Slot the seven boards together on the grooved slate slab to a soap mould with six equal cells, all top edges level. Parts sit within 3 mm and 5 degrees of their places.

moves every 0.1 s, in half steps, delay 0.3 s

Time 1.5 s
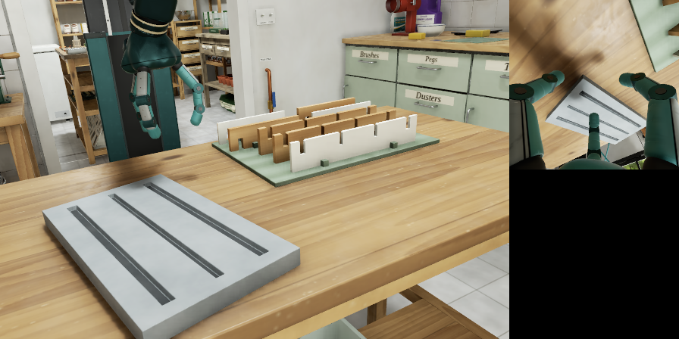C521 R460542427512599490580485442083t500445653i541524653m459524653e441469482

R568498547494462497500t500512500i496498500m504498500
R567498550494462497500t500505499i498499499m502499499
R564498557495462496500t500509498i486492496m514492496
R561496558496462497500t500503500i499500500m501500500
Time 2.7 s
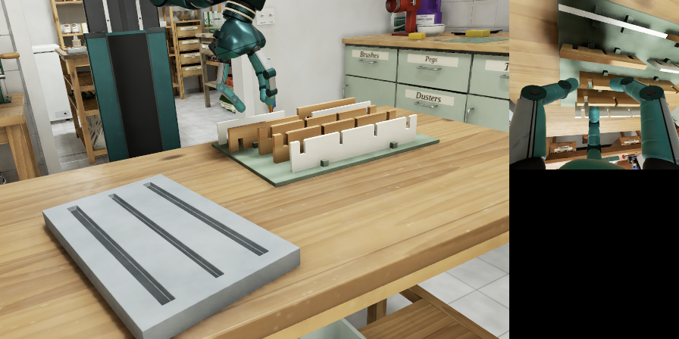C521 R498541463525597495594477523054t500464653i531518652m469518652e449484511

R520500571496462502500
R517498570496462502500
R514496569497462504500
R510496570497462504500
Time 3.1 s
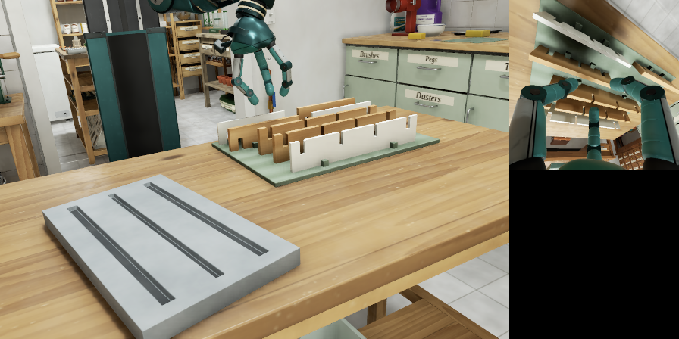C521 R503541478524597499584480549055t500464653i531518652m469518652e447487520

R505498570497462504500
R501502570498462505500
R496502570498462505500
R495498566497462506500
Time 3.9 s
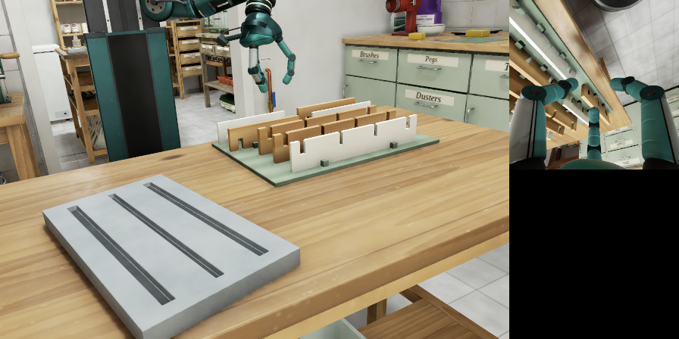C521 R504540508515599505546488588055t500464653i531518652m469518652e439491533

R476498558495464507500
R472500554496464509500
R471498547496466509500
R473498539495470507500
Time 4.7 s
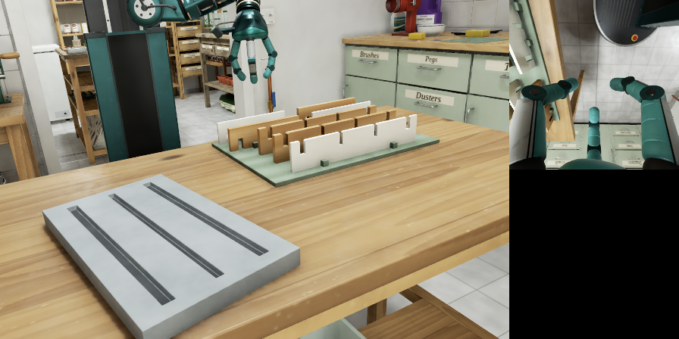C521 R494539529503600501498499600055t500464653i531518652m469518652e428494539

R494500510499494503500
hold
R500500500
hold
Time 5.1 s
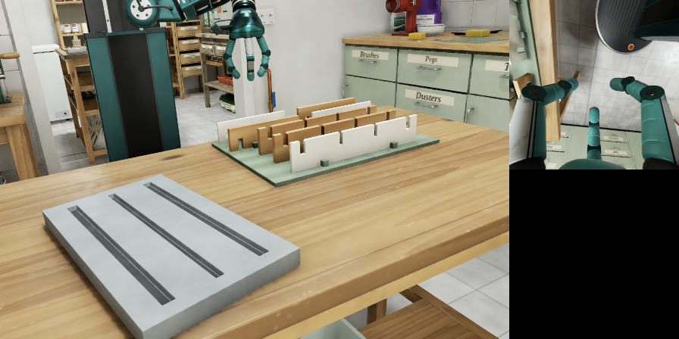C521 R491538533500600500488500599055t500464653i531518652m469518652e426494539

hold
B503500499
B512500498
B524500495
B536500493
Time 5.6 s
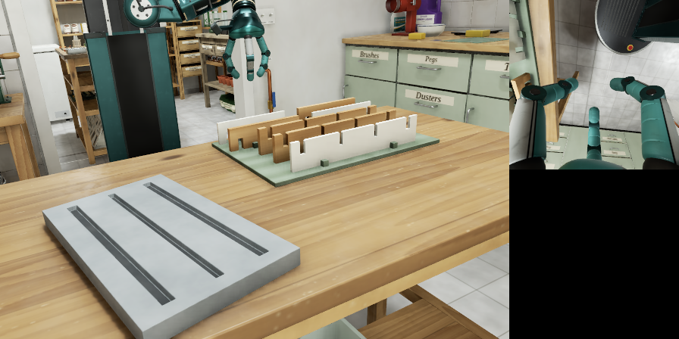C521 R491538533500600500488500599055t500464653i531518652m469518652e426494539

B546500490
B554499488
B561499486
B565499487
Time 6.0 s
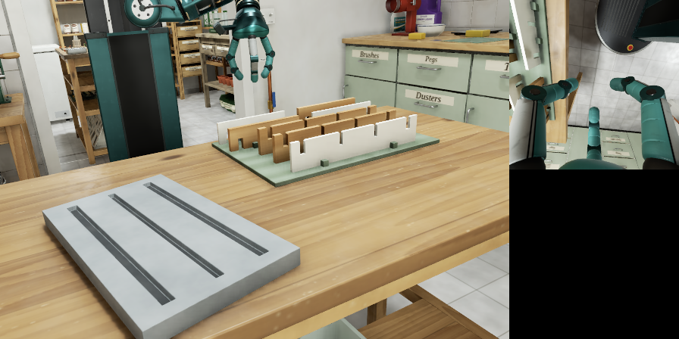C521 R496538519500600500490500599055t500464653i531518652m469518652e430494526

B567499488
B567499487
B564499488
B559499488
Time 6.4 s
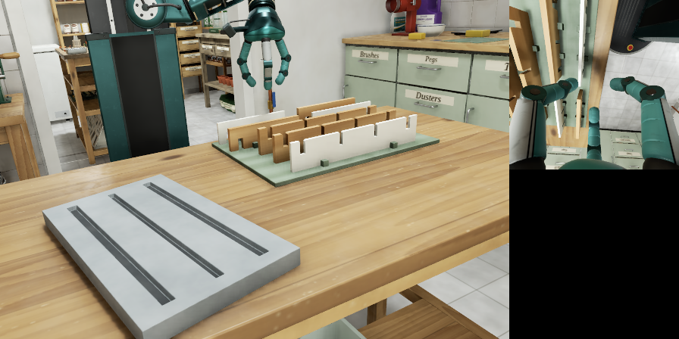C521 R504538490500600500494500600055t500464653i531518652m469518652e439494500

B552500490
B544500492
B533500493
B522500494
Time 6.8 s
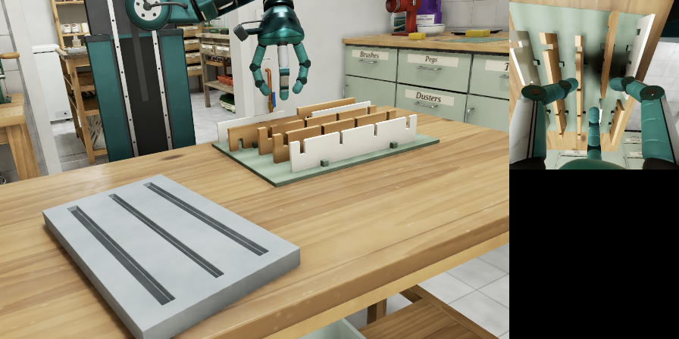C521 R511539462500600500498500600055t500464653i531518652m469518652e446494475

hold
hold
hold
hold
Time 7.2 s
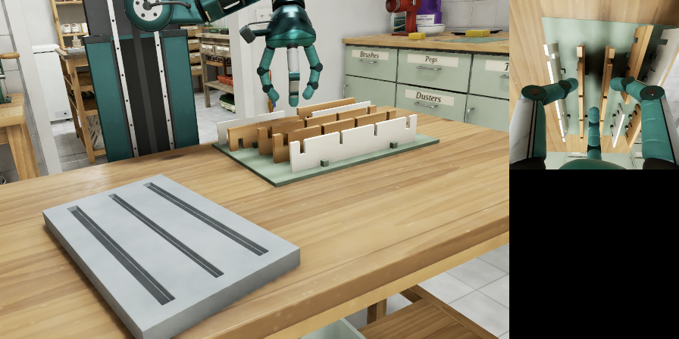C521 R513539451500600501499499600055t500464653i531518652m469518652e448494465

hold
hold
hold
hold
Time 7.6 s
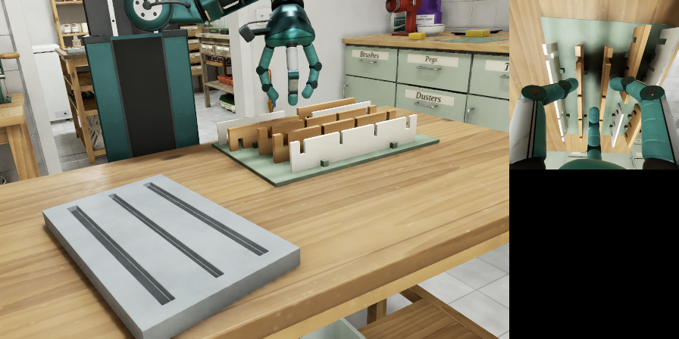C521 R513538452500600500499500600055t500464653i531518652m469518652e448494465

hold
R507498501500496500500
R519498497500490500500
R532500492500484500500
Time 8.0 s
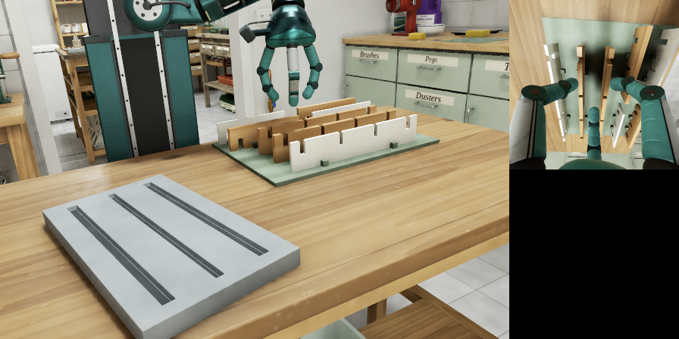C521 R513538452500600500499500600055t500464653i531518652m469518652e448494465

R544500488500478500500
R554502487500472500500
R561502483499470498500
R564504480499470498500
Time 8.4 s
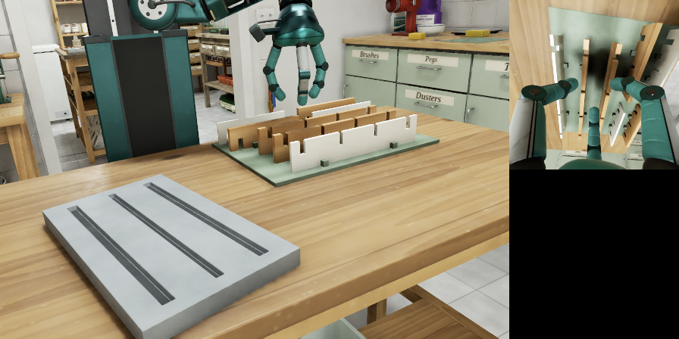C521 R519538450500600500488500599055t500464653i531518652m469518652e452493465

R564506480499470498500
R564514480500472500500
R559522482502476499500
R541534487501484497500
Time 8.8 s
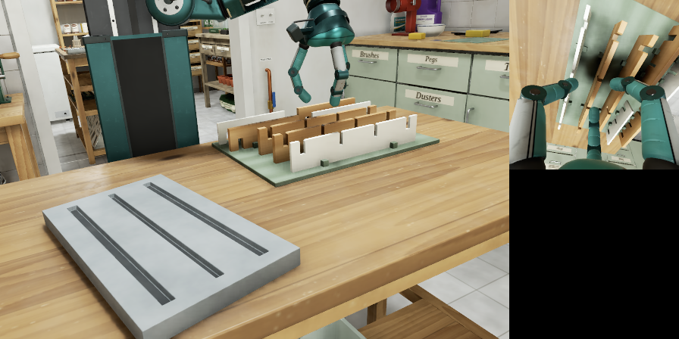C521 R532539447500600500466500594055t500464653i531518652m469518652e461492464

R520544491499490498500
R507544496499496498500
R501540497
R499534498
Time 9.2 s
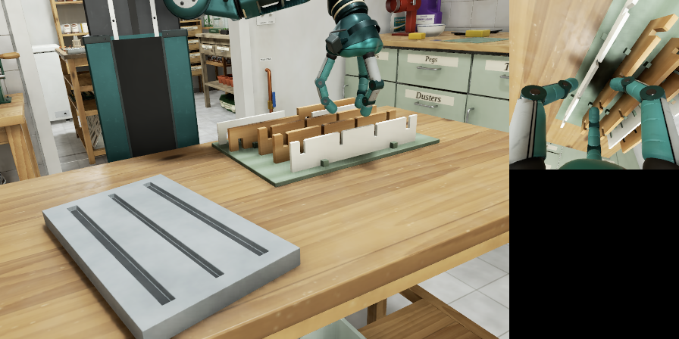C521 R542546444499600500454499589055t500464653i531518652m469518652e468490463

R499530498
R502522499
R502514499
R500506500
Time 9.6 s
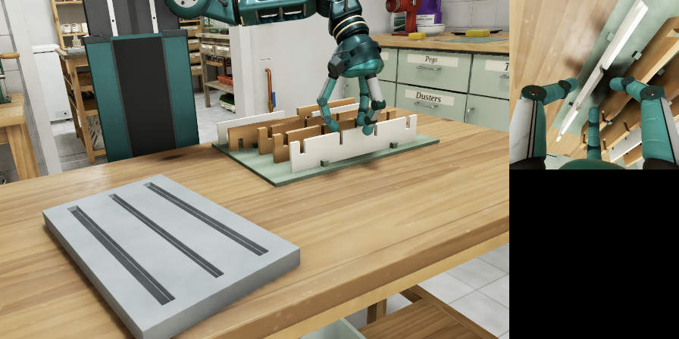C521 R542554443500600500454500589055t500464653i531518652m469518652e468489463

R500502500
hold
hold
Rt500503500i498499500m502499500
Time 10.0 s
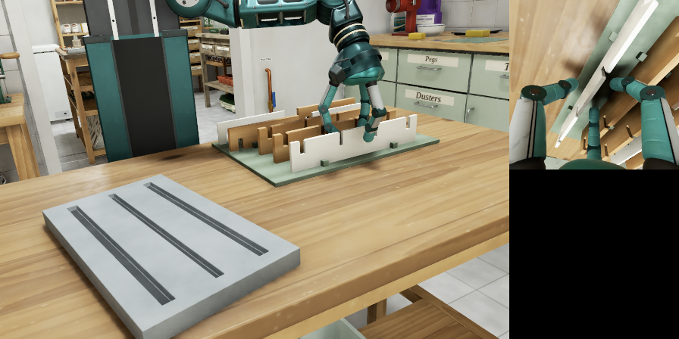C521 R542556443500600500454500589055t500464653i531518652m469518652e469489463

Rt500506500i496498500m504498500
hold
Rt500506500i496498500m504498500
Rt500506500i496498500m504498500
Rt500506500i496498500m504498500
Rt500506500i496498500m504498500
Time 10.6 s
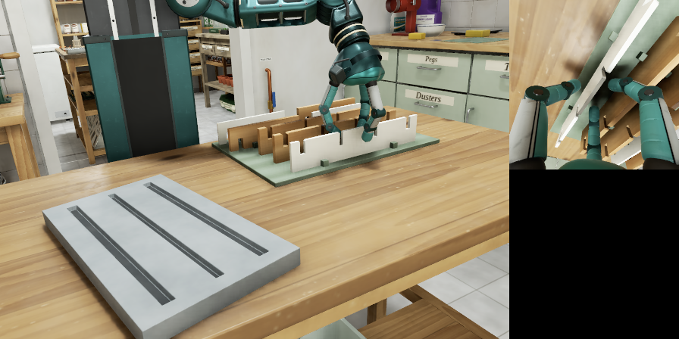C521 R542556443500600500454500589046t500470653i528516652m472516652e469489463

Rt500506500i496498500m504498500
Rt500505500i496498500m504498500
Rt500506500i496498500m504498500
Rt500505500i496498500m504498500
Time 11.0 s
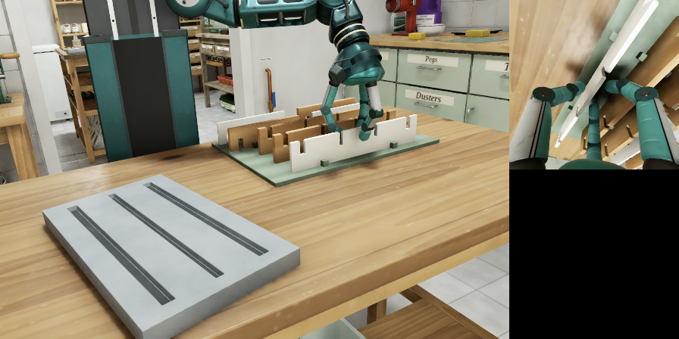C521 R542556443500600500454500589034t500478653i523513652m477513652e469489463

Rt500506500i496498500m504498500
Rt500506500i496498500m504498500
Rt500506500i496498500m504498500
Rt500506500i496498500m504498500
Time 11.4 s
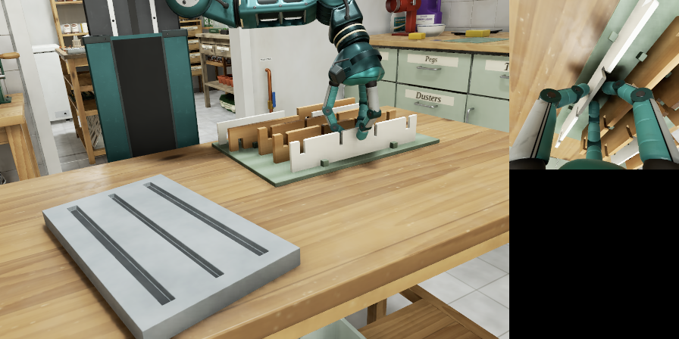C521 R542556443500600500454500589022t500485653i519511652m481511652e469489463

Rt500500499i495497500m505497500
hold
Ri494496499m506496499
Ri494496499m506497499
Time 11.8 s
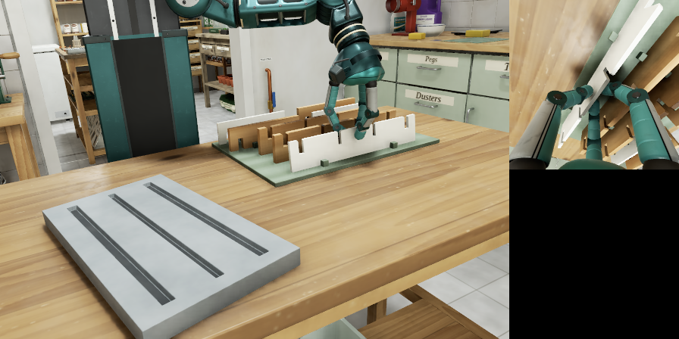C521 R542556443500600500454500589015t500489654i516509653m484509653e469489463

Ri494497499m506497499
Ri494497499m506497499
Rt500502499i494496499m506497499
Ri497498499m503499499
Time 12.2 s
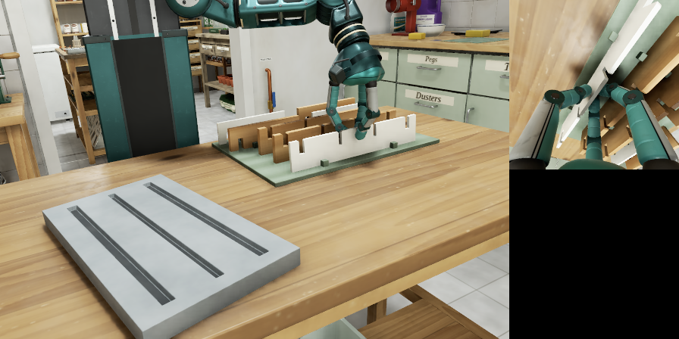C521 R542556443500600500454500589009t500486653i511506653m489506653e469489463

Rt500509496i491495494m509495494
Rt500515492i484491488m516491488
Rt500519490i480488485m520488485
Rm518489487
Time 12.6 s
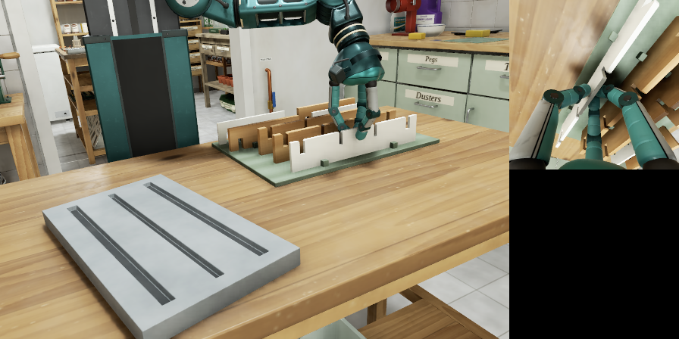C521 R542556443500600500454500589005t500485653i508505654m492505653e469489463

hold
R499496503
R499494503
R500488500
R500484500
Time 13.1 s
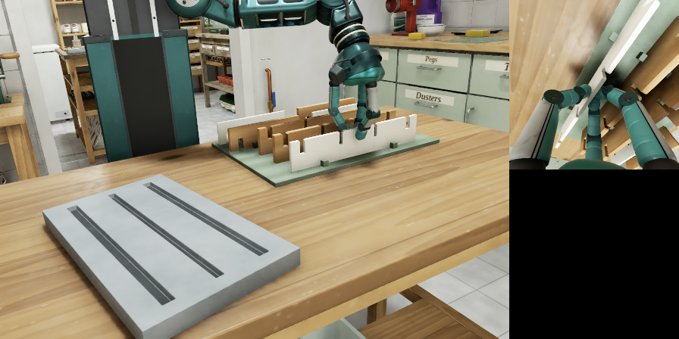C521 R542556443500600500454500589002t500486653i506503652m494504651e469489463

R498478501
R500476500
R503474501
R503474501
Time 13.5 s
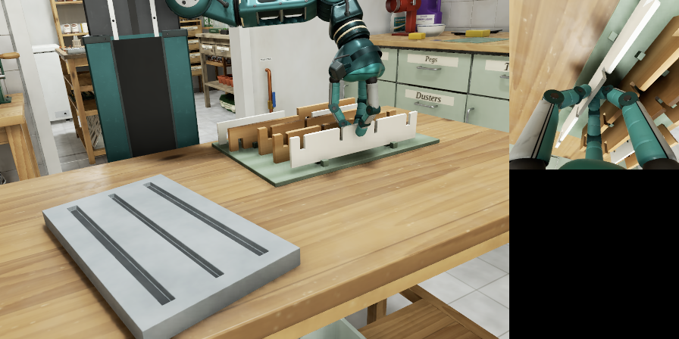C521 R542553443500600500454500589002t500486653i506503652m494504651e468489463

R503478501
R500486500
hold
hold
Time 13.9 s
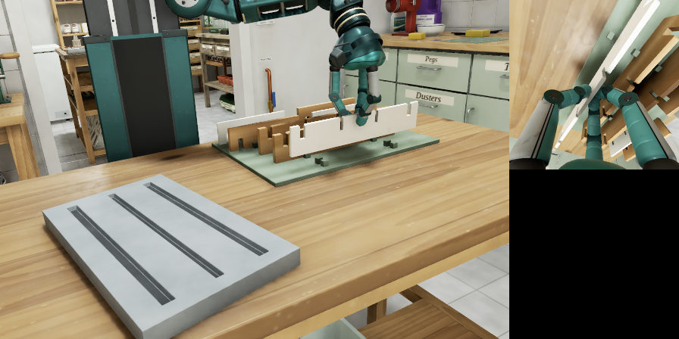C521 R543548444500600500454500589002t500486653i506503652m494503651e468489463

hold
R495490496
R492478489
R482470480500504500500
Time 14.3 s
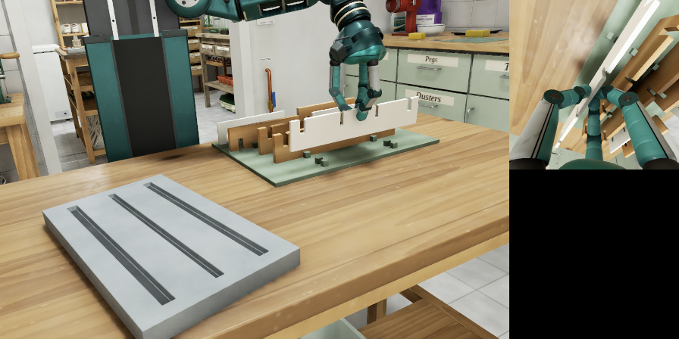C521 R543547444500600500454500589002t500486653i506503652m494503651e468489463

R472468474500508500500
R461472462500512500500
R453480450498518501500
R446486445498522501500
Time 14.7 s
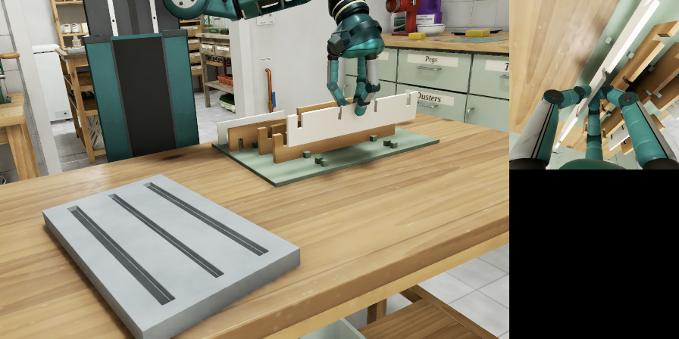C521 R540542441500600500456500590001t500486653i506503652m494503651e466490462

R441490445498526501500
R440496446500528500500m518490487
R441498448498530501500
R516500514500492500500t500501502i498499501m502499501
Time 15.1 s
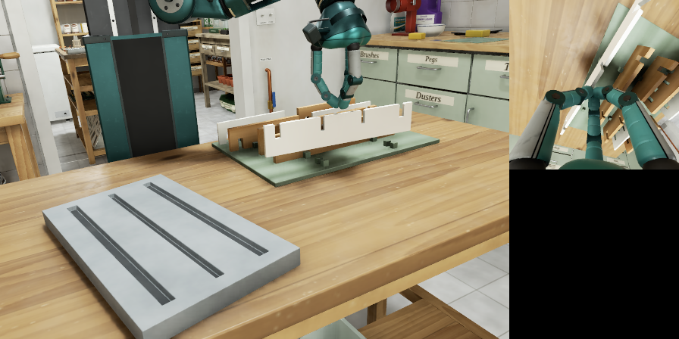C521 R530538430500600499468501595000t500492651i505503651m494503651e459492460

R542500537500480500500
Rt500503501
Rt500505497i493496496m506496496
Rt500512494i485491491m515491491
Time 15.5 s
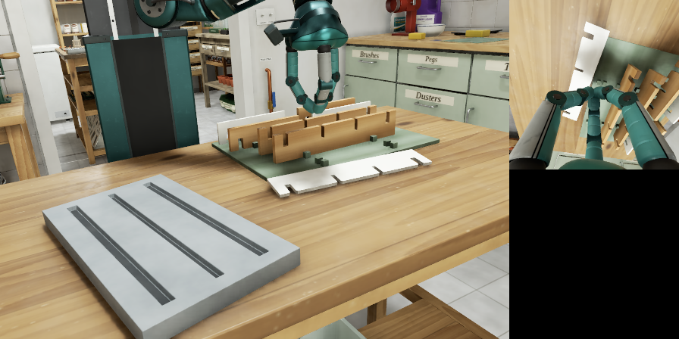C521 R526538427501600500473500596000t500491653i506504653m493504653e459492460

Rt500517490i478487484m522488485
Rm521488485
R504500507500498500500t500504495i491495492m509495492
R508502514500496500500t500486499i510506498m490506498
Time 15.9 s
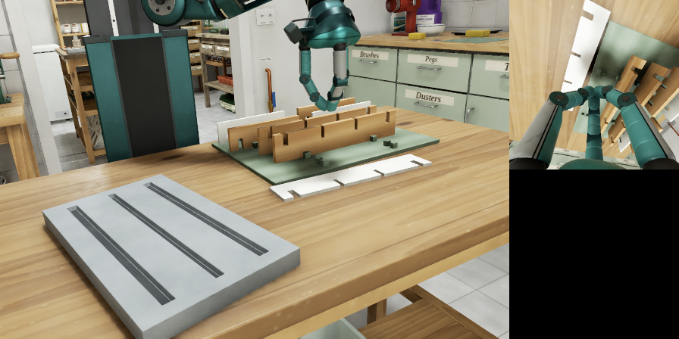C521 R527538428500600499473501596000t500492653i506503653m494503653e459492460

R511504521500494500500t500478500i521512500m479512500
R512502527500492500500t500479502
R513502534500490500500
R514502540500490500500
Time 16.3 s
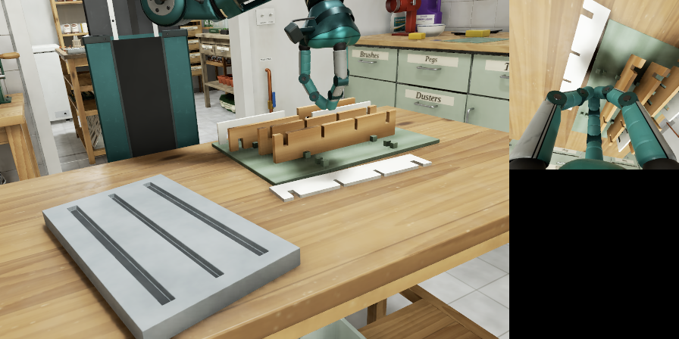C521 R528538430500600499471501596007t500486651i509505651m491505650e459492461

R516502543502490499500
R517502545502492499500
R517502545501492502500
R515502544501492502500
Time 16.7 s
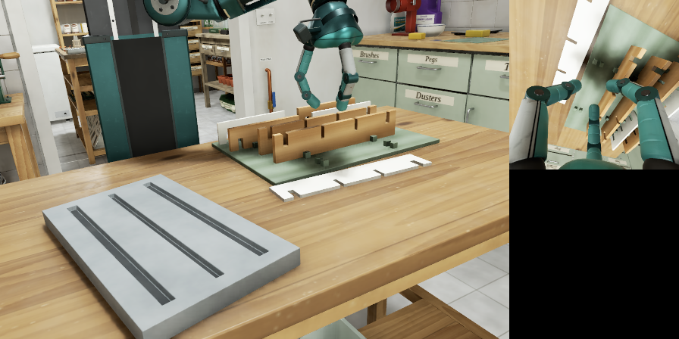C521 R531539437500600499464501593044t500469653i526515653m474515653e460492462

R511506546500492500500
R511510546502492499500
R512516544502492499500
R510524536500494500500
